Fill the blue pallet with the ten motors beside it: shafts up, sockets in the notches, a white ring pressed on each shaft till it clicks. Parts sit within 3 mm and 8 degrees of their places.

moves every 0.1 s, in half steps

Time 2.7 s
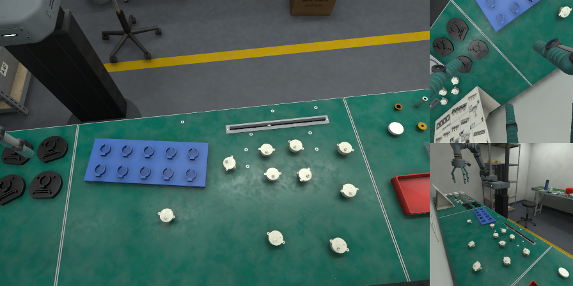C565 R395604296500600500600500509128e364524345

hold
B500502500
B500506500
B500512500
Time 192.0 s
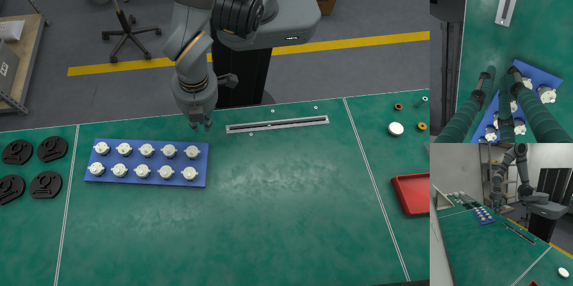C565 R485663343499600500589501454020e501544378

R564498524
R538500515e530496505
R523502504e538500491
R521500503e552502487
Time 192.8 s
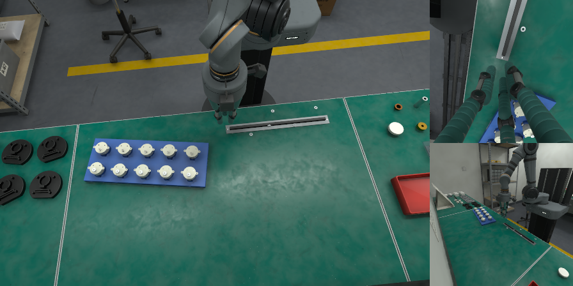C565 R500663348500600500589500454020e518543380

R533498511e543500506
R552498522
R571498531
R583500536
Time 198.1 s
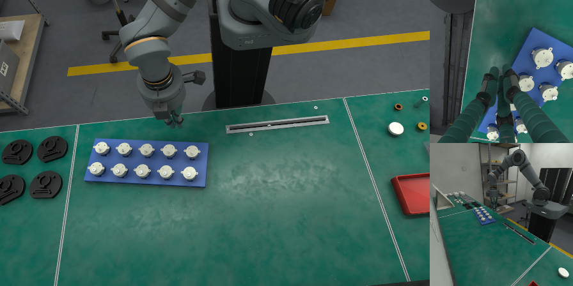C565 R462662343501600501589500454009e506558372

R400500471
R402500472
R401502474
R401502476
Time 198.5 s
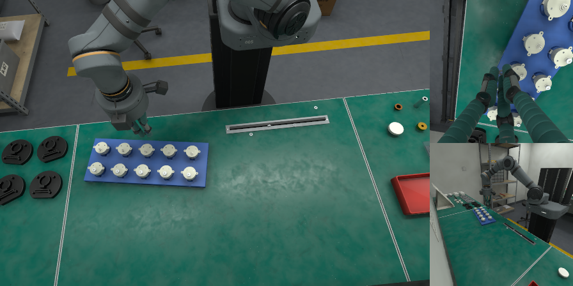C565 R440662337501600501589500454009e489565365

R401500476
R399496475e421544484
R402498475
R409502476
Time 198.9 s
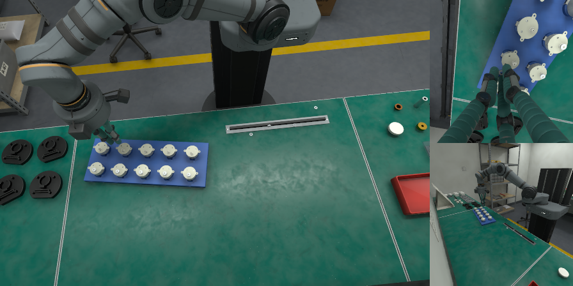C565 R420662332501600501589500454009e471574361

R424506478
R442512484
R468516488
R487516494
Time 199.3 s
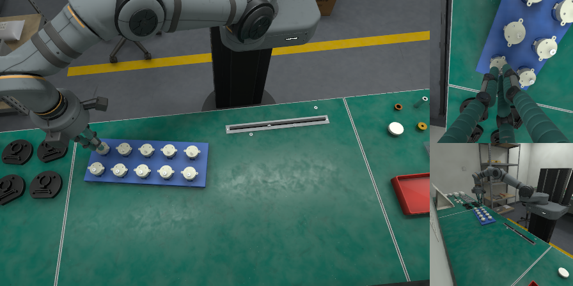C565 R409664329501600501589500454009e459582359

R498510496
hold
hold
hold
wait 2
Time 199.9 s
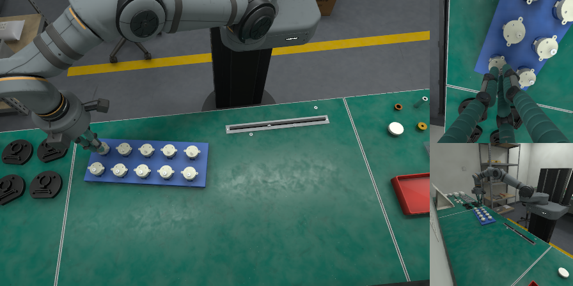C565 R409665329500600500589500454009e459582358

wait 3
R499504499
R499506499
R500506500
R501504499
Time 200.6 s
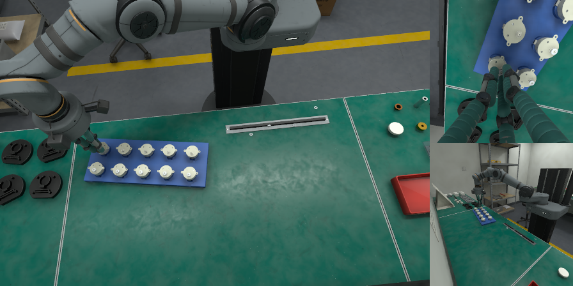C565 R409666328500600500589500454009e459583358

R501504499
R500504500
R500504500
hold
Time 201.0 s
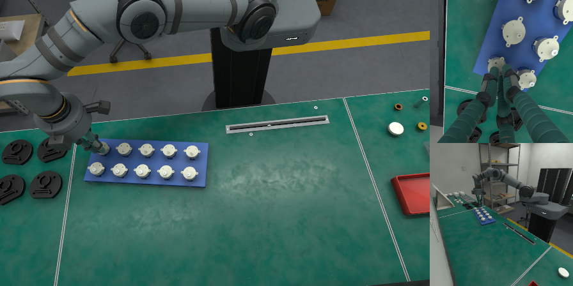C565 R409667328500600500589500454009e459583358

hold
hold
hold
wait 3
R500504500
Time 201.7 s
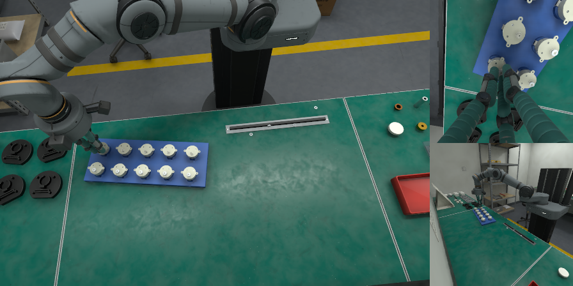C565 R409667328500600500589500454009e459583358

R500506500
R500508500
R500510500
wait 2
R500506500
R500500500
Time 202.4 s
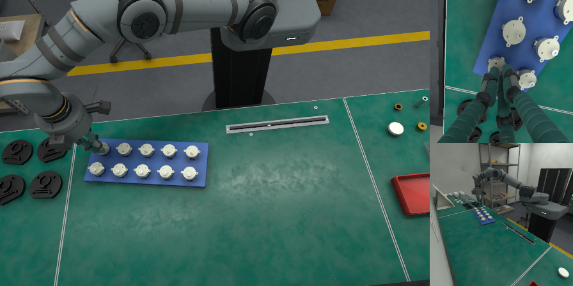C565 R409667328500600500589500454009e459583358

R500498500
R500496500
hold
hold
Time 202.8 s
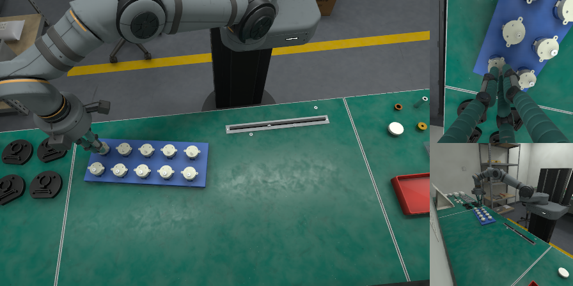C565 R409666328500600500589500454009e459583358

hold
hold
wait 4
R500502500
R500504500
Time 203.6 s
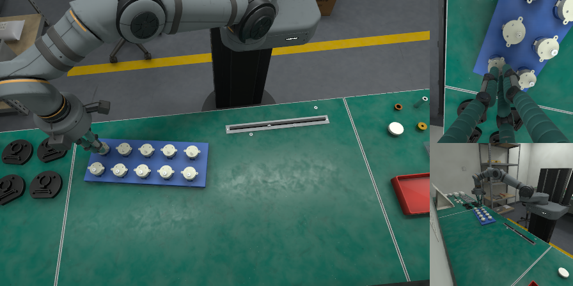C565 R409666328500600500589500454009e459583358

R500504500
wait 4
R500502500
hold
hold
R500502500500500500511
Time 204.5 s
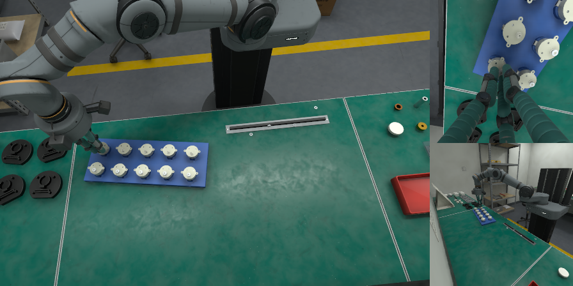C565 R409667328500600500589500454010e459583358

hold
R500502500
hold
hold
hold
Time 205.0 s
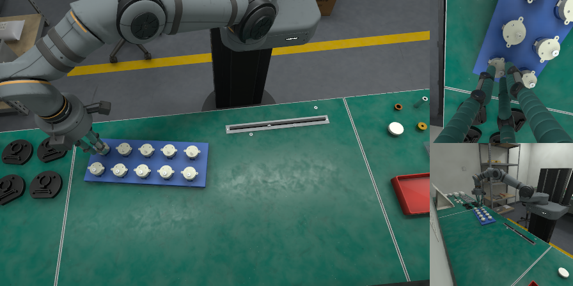C565 R409667328500600500589500454020e459583358

R501490501
R506482502
R522478506
R543482509
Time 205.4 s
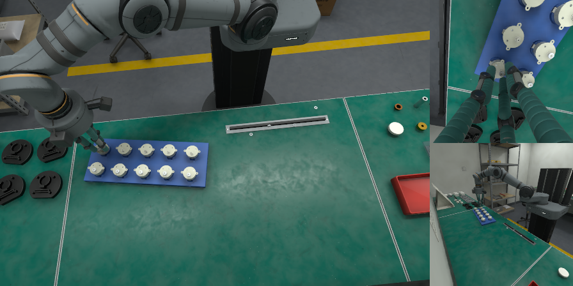C565 R411664329500600500589500454020e461580359

R567488511
R585496519
R595498522e584464513
R599498524
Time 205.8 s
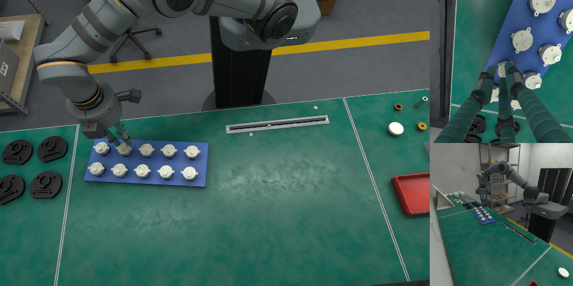C565 R430663333499600499589500454020e477572362

R602500523
R602502523
R600500519
R602500521
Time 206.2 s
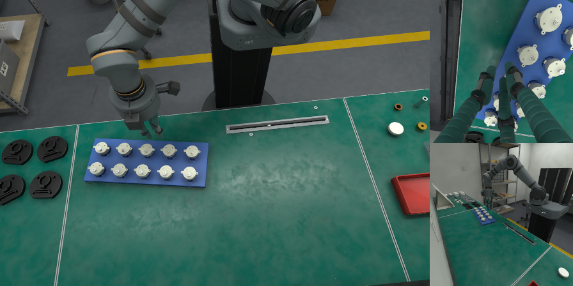C565 R452663338499600499589500454020e495564367

R603500522
R603500522
R602500521
R601498522
